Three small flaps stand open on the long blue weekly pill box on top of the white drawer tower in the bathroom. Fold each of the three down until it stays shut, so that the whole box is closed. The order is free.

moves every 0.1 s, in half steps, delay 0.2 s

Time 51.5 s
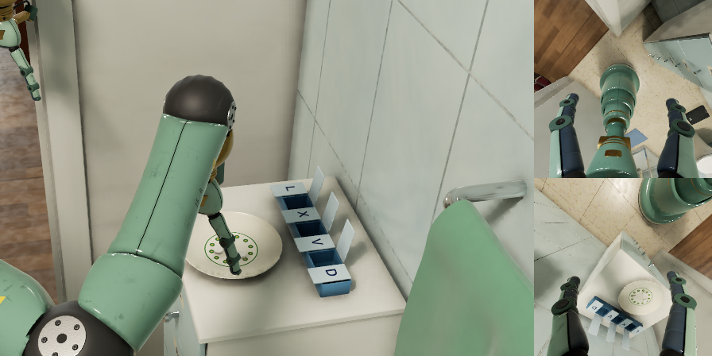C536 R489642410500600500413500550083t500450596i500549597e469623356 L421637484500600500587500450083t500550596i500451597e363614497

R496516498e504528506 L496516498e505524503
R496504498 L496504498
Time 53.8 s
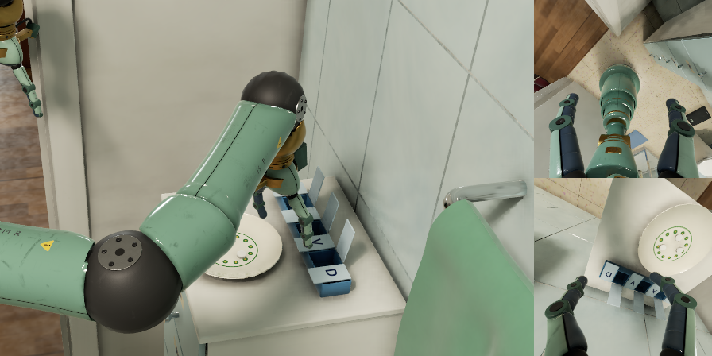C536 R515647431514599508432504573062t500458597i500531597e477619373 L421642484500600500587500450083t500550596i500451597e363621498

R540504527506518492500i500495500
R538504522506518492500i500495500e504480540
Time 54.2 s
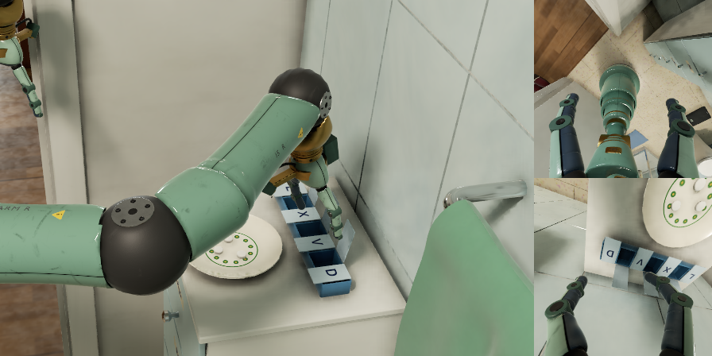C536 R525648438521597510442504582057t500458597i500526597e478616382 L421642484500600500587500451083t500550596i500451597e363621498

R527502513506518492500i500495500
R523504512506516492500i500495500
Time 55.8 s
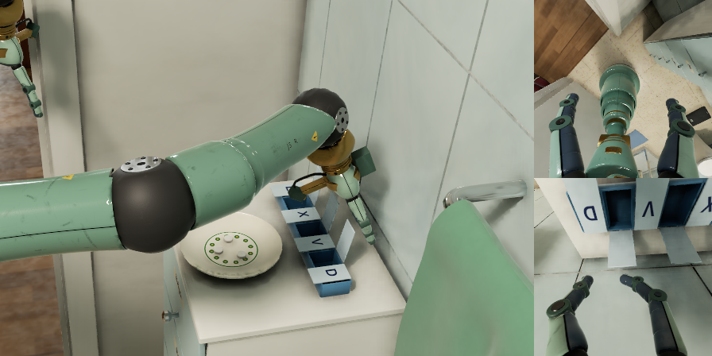C536 R539654444541590511474500597020t500468597i500499594e478612392 L421642484500600500587500450083t500550596i500451597e363621498

Rt500505500
Rt500505500
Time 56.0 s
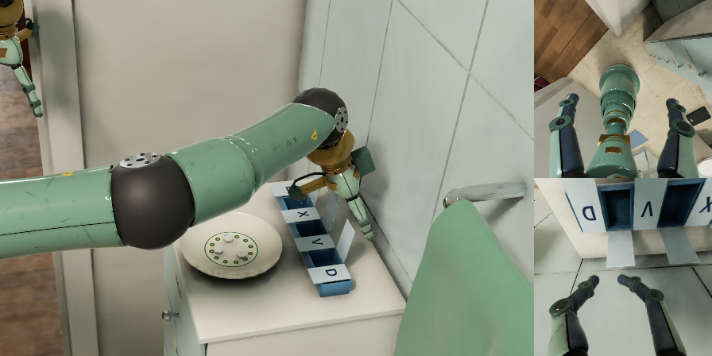C536 R539654445541590511474500597018t500471597i500500596e478612392 L421642484500600500587500450083t500550596i500451597e363621498

Rt500505500
Rt500505500
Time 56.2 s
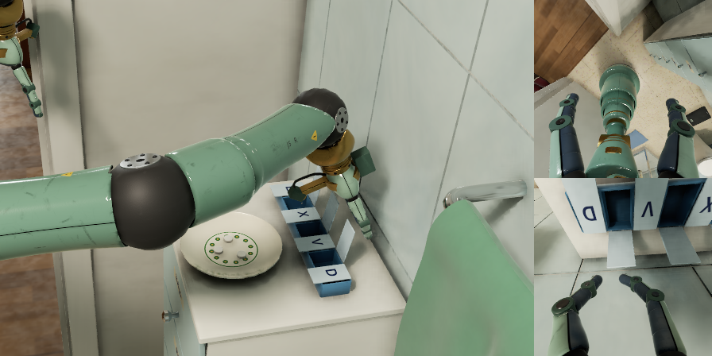C536 R539654445541590511474500597016t500474597i500501597e478612392 L421642484500600500587500451083t500550596i500451597e363621498

Rt500505500
Rt500506500
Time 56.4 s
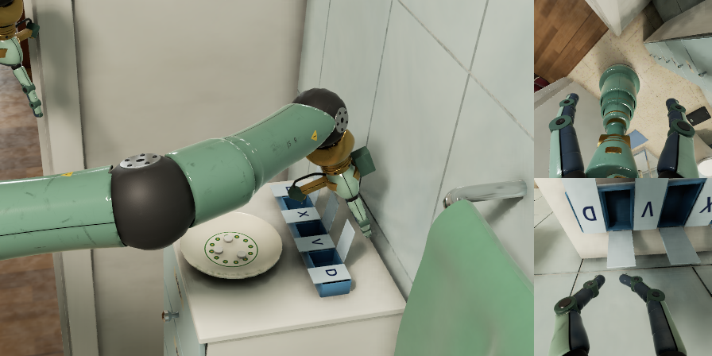C536 R539654445541590511474500597013t500477597i500501597e478612392 L421642484500600500587500450083t500550596i500451597e363621498

R493496496t500506500
Rt500506500
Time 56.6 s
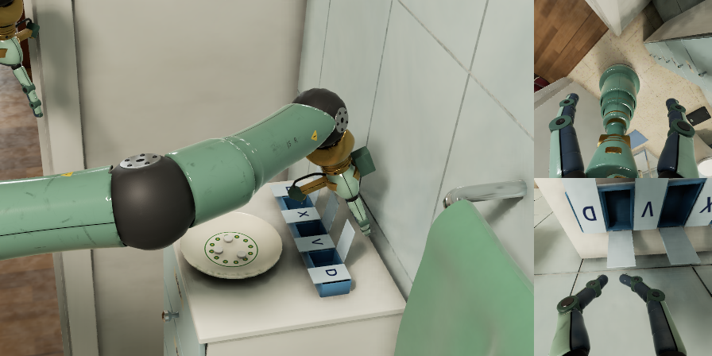C536 R539654445541590511474500597010t500480597i500501597e478612392 L421642484500600500587500450083t500550596i500451597e363621498

Rt500506500
Rt500506500
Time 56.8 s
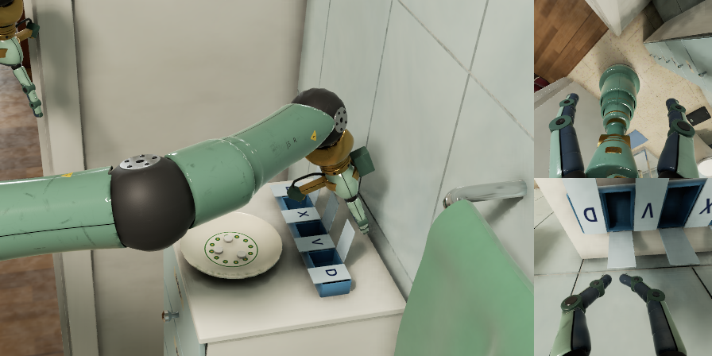C536 R538654444541590511474500597006t500484597i500501597e478612392 L421642484500600500587500450083t500550596i500451597e363621498

Rt500506500
Rt500506500
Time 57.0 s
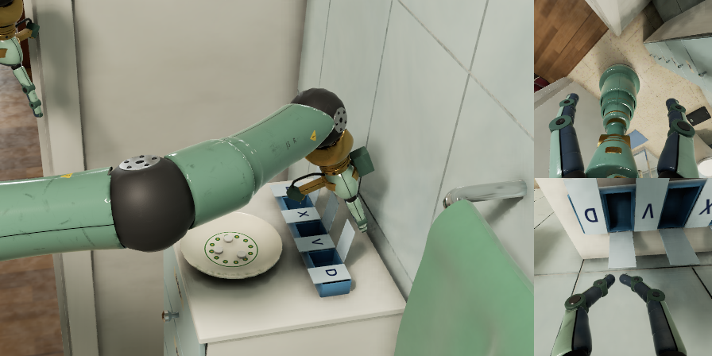C536 R538654444541590511474500597003t500488597i500501597e478612391 L421642484500600500587500450083t500550596i500451597e363621498

R498500504t500506500
R499502506t500506499
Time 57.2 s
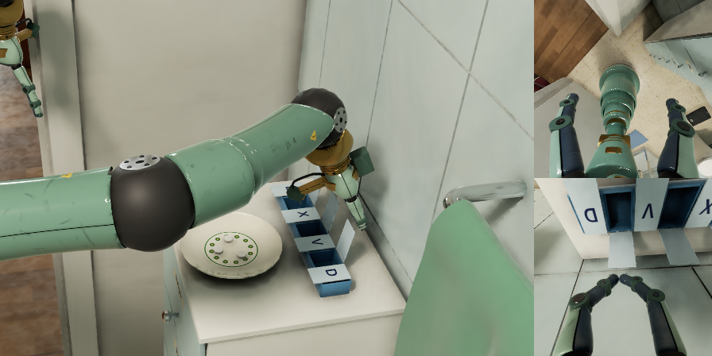C536 R538654444541590511474500597000t500491597i500501597e478612391 L421642484500600500587500450083t500550596i500451597e363621498

R497504505t500511494i500484491
R495504502t500516490i500476484
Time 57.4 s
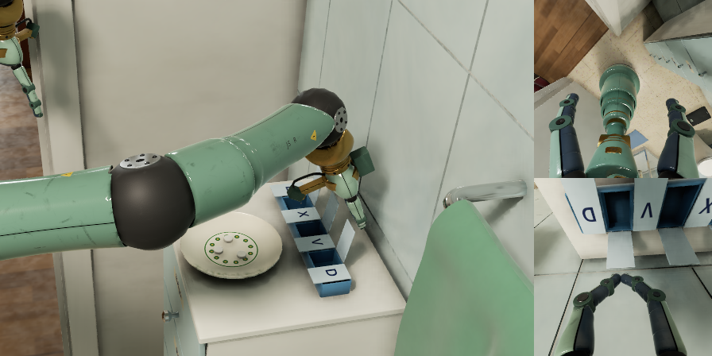C536 R539655445541590511474500597000t500494597i500503597e478612392 L421642484500600500587500450083t500550596i500451597e363621498

R494502499t500507496i500487493
R490500497t500503498i500494497
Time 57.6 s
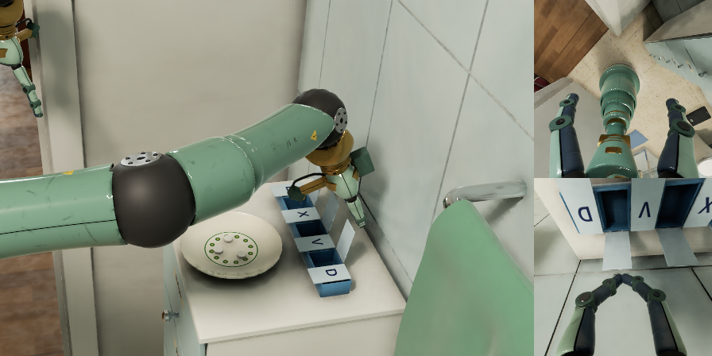C536 R539655446541590511474500597000t500496596i500502597e478612393 L421642484500600500587500451083t500550596i500451597e363621498

R486498497
R486496497t500503498
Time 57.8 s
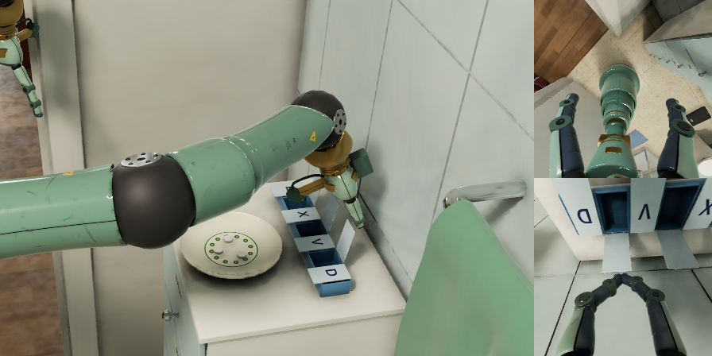C536 R538656445541590511474500597000t500495596i500502597e478612393 L421642484500600500587500450083t500550596i500451597e363621498

R484496496i500494497
R484496496
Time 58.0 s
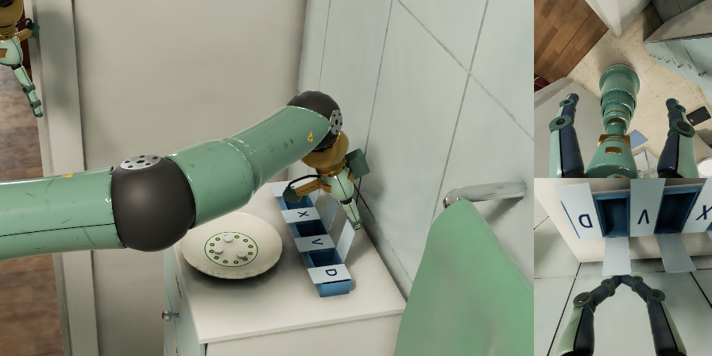C536 R537656445541590511474500597000t500494596i500502597e478612392 L421642484500600500587500450083t500550596i500451597e363621498

R485496495
R486498493i500495497
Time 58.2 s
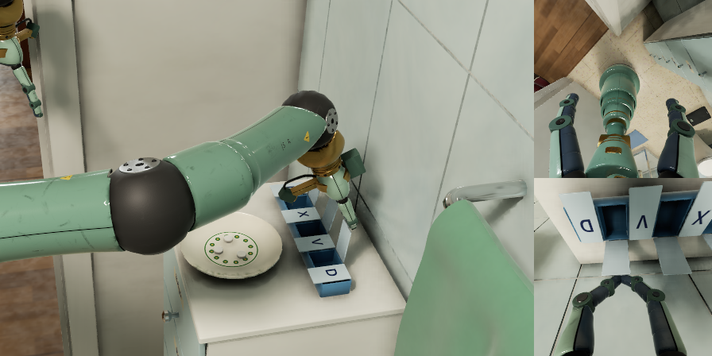C536 R536656445541590511474500597000t500494596i500502597e478612391 L421642484500600500587500450083t500550596i500451597e363621498

R487500494
R487500495t500503498
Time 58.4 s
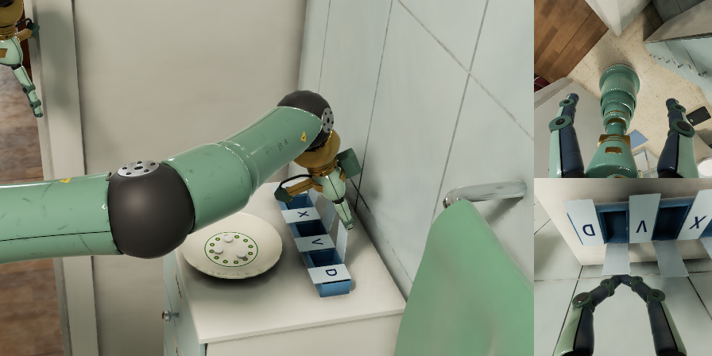C536 R534655445541590511474500597000t500494596i500502597e478612389 L421642484500600500587500451083t500550596i500451597e363621498

R486500497
R486500497
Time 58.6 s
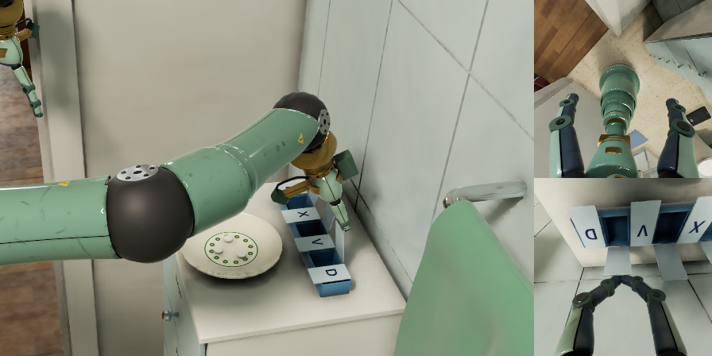C536 R533656444541590511474500597000t500494596i500502596e478612388 L421642484500600500587500451083t500550596i500451597e363621498

R487500495
R487502495
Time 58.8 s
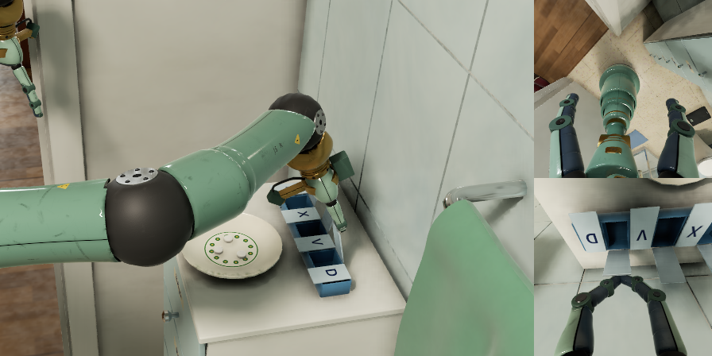C536 R532656444541590511474500597000t500494596i500502596e478612387 L421642484500600500587500450083t500550596i500451597e363621498

R486504497
R486502497
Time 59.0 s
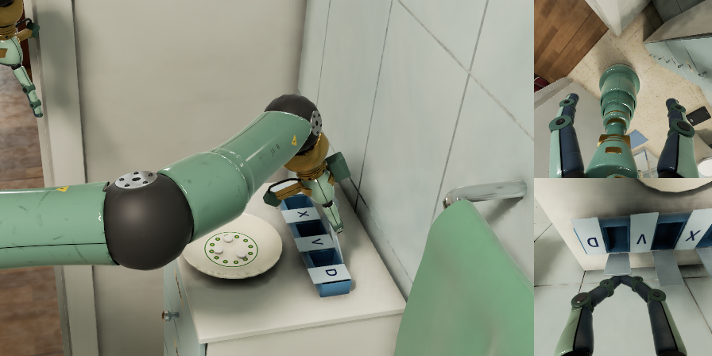C536 R531656444541590511474500597000t500494596i500501596e478612386 L421642484500600500587500450083t500550596i500451597e363621498

R486502497
R488504496
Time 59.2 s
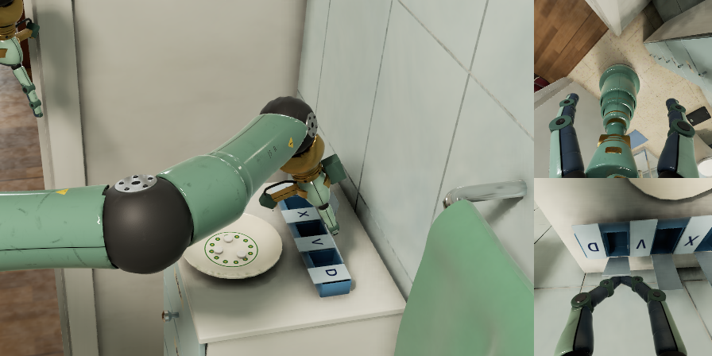C536 R530657443541590511474500597000t500494596i500501596e478613385 L421642484500600500587500450083t500550596i500451597e363621498

R488506496
R488506496
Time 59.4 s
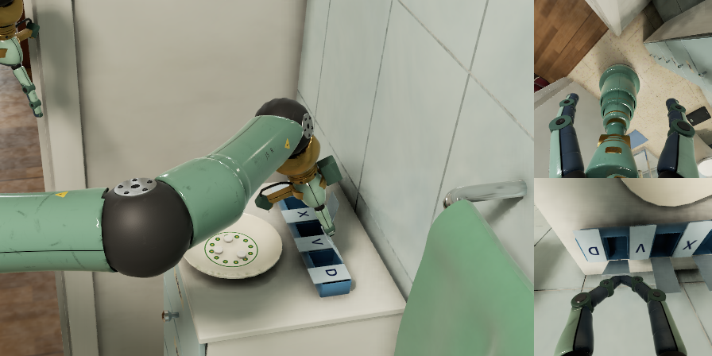C536 R529658443541590511474500597000t500494596i500501596e478613384 L421642484500600500587500450083t500550596i500451597e363621498

R488506496499500502500
R491506496i500496498
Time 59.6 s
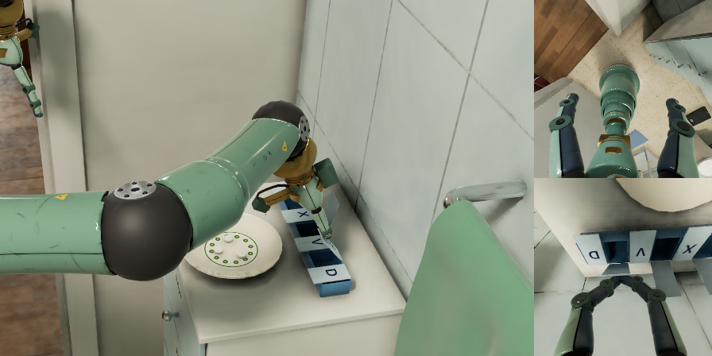C536 R528659443541590511474500597000t500494596i500501596e478613383 L421642484500600500587500451083t500550596i500451597e363621498

R493506496
R492506498
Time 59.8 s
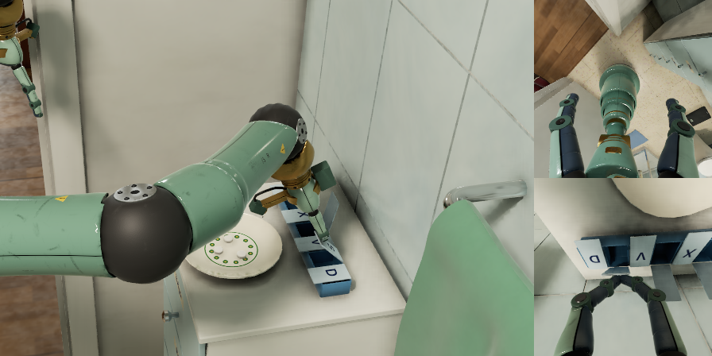C536 R527660443540591511474500597000t500494596i500501596e478614383 L421642484500600500587500450083t500550596i500451597e363621498

R492508498
R493508496
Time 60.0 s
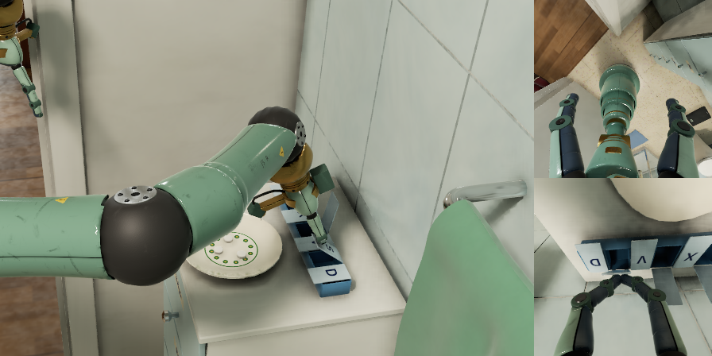C536 R527660443540591511474500597000t500494595i500502596e478614383 L421642484500600500587500450083t500550596i500451597e363621498

R493506496
R494506499t500515491i500479484
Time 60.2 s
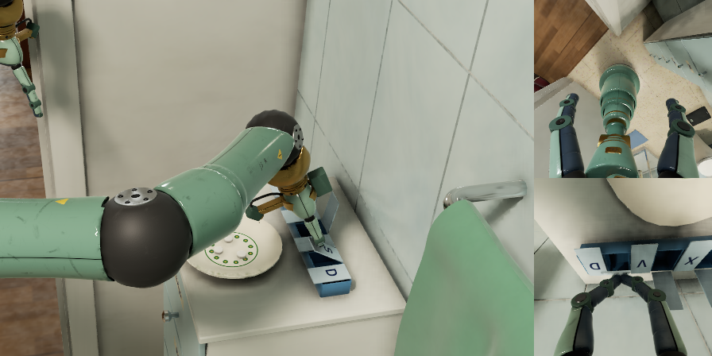C536 R526662442540591511474500597000t500494595i500502596e478614382 L421642484500600500587500450083t500550596i500451597e363621498

R496508500t500524481i500469467
R496508498t500527476i500467459
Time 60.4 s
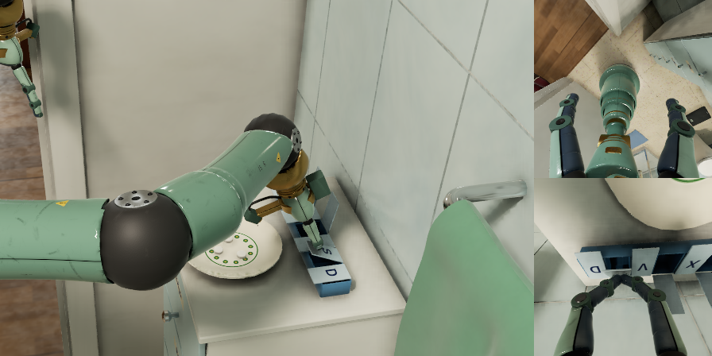C536 R526663442540591511474500597000t500494595i500502596e478615382 L421642484500600500587500450083t500550596i500451597e363621498

R496506498t500526478i500467460
R496502498
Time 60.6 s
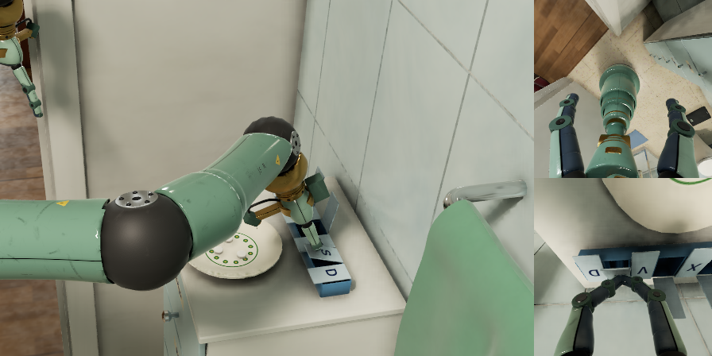C536 R526664442540591511474500597000t500496594i500501595e478615382 L421642484500600500587500450083t500550596i500451597e363621498

R496500498t500522482i500466459
R496500498
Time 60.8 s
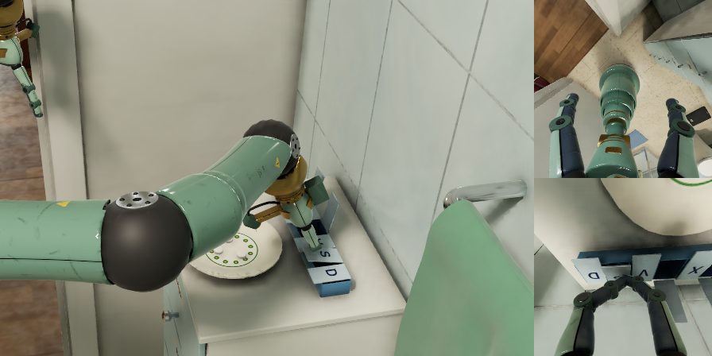C536 R526665442540591511474500597000t500500592i500502596e478615382 L421642484500600500587500451083t500550596i500451597e363621498

R498502499i500465458
Rt500520483i500466461
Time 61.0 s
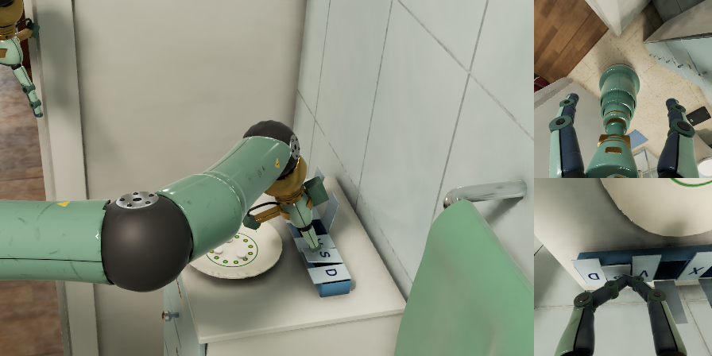C536 R526665442540591511474500597000t500500592i500502596e478615382 L421642484500600500587500450083t500550596i500451597e363621498

R496500498t500514489i500471473
R496500498t500507495i500479485
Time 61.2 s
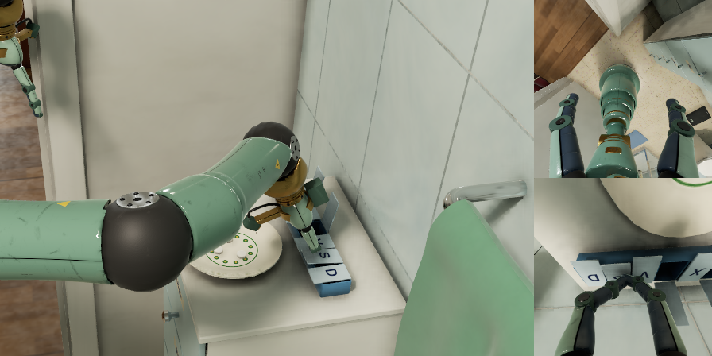C536 R526665442540591511474500597000t500500592i500502596e478615382 L421642484500600500587500450083t500550596i500451597e363621498

Rt500500499i500490495
R496498500t500496501i500496499
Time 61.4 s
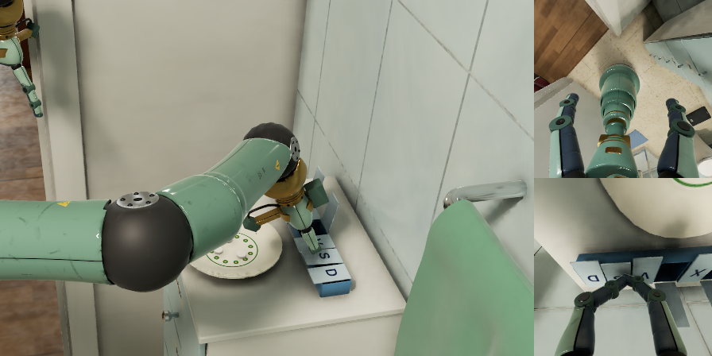C536 R526666442540591511474500597000t500500592i500502596e478615382 L421642484500600500587500451083t500550596i500451597e363621498

R496500500
hold
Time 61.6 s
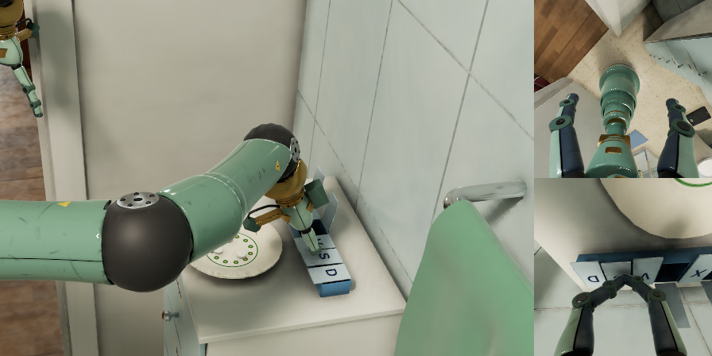C536 R526666442540591511474500597000t500497593i500502597e478615382 L421642484500600500587500450083t500550596i500451597e363621498

hold
R498498499t500501499
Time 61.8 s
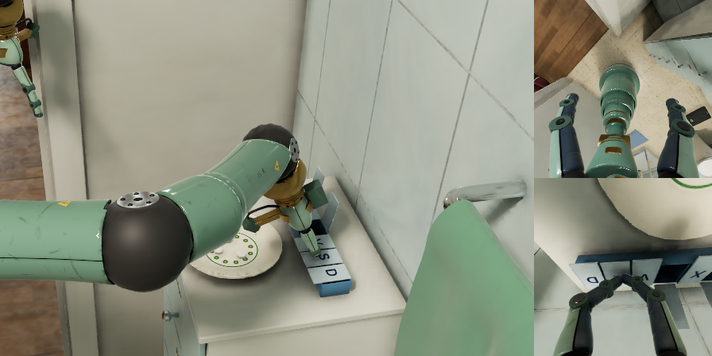C536 R526666442540591511474500597000t500494594i500502597e478615382 L421642484500600500587500450083t500550596i500451597e363621498

hold
hold
hold
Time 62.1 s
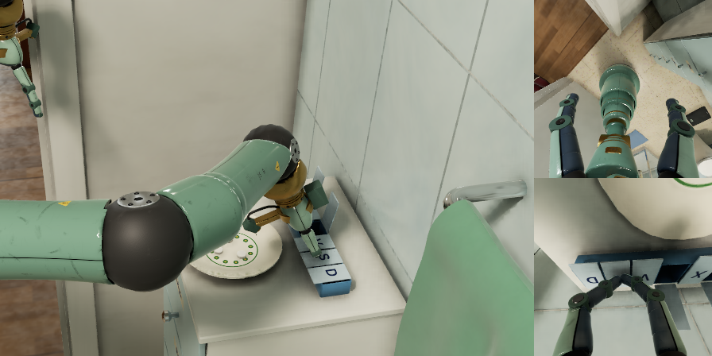C536 R526666442540591511474500597000t500494593i500502597e478615382 L421642484500600500587500451083t500550596i500451597e363621498

R498500499
R498502499t500494501i500503501
R496502498t500496502
R496502498t500496502
Rt500498501i500503501
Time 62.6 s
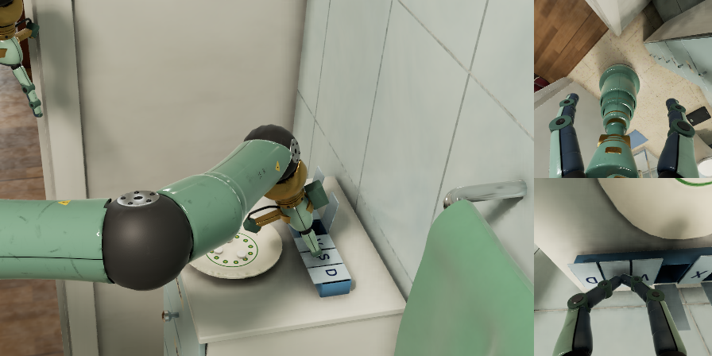C536 R526666443540591511474500597000t500493594i500501597e478615383 L421642484500600500587500451083t500550596i500451597e363621498

Rt500500501i500502501
Rt500501500
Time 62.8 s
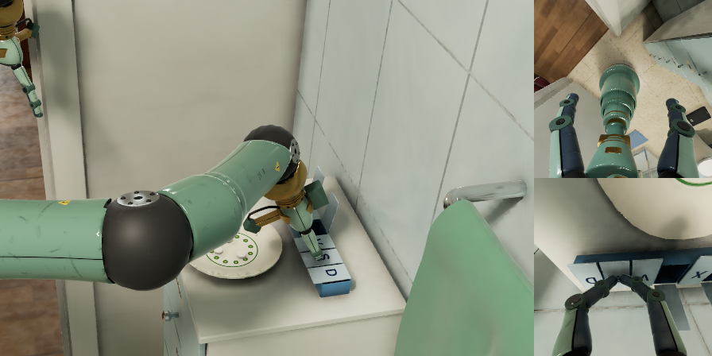C536 R526666443541591511474500597000t500490595i500501596e478615383 L421642484500600500587500450083t500550596i500451597e363621498

hold
Rt500502500i500501501
hold
Rt500502501
Rt500507497i500487493
R496498498t500519489i500473477
R498494499t500527478i500467459
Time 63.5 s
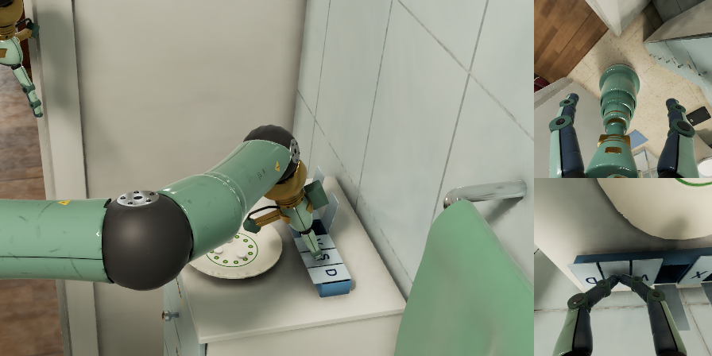C536 R526666443541591511474500597000t500491596i500501596e478615383 L421642484500600500587500450083t500550596i500451597e363621498

R498490499501500498500
R498482499i500470462
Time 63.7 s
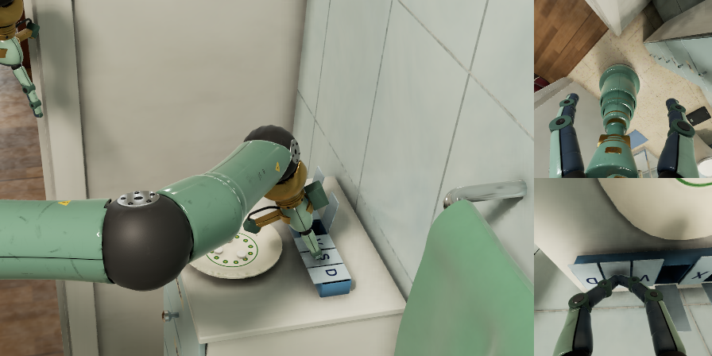C536 R526666442540591511474500597000t500492595i500498595e478615383 L421642484500600500587500450083t500550596i500451597e363621498

R498484499i500471465
hold
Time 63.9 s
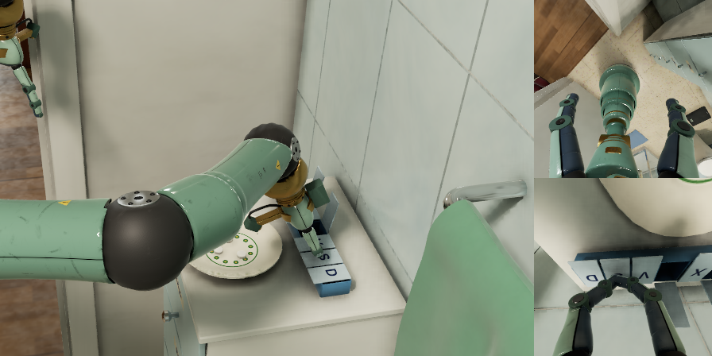C536 R526665442541591511474500597000t500492595i500496593e478615383 L421642484500600500587500450083t500550596i500451597e363621498

hold
R498492499
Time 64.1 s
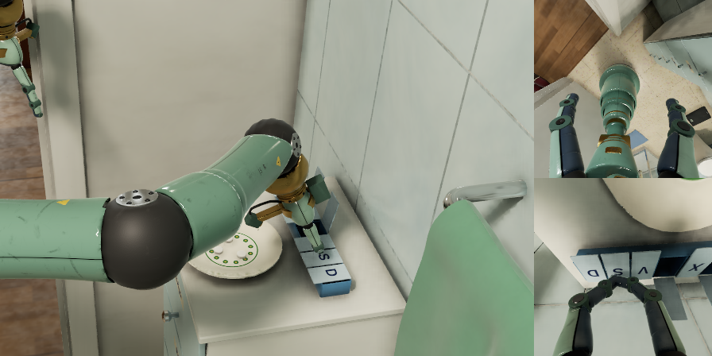C536 R526664443541591511474500597000t500492595i500496593e478615382 L421642484500600500587500450083t500550596i500451597e363621498

R500484500t500520485i500476475
R501478503t500513491i500484486
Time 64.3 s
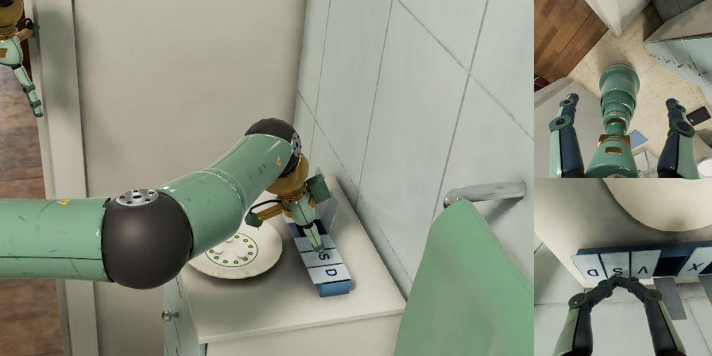C536 R526664443541591511474500597000t500492595i500496593e478615383 L421642484500600500587500451083t500550596i500451597e363621498

R504476506t500505496i500493495
R509476509t500499500i500502501
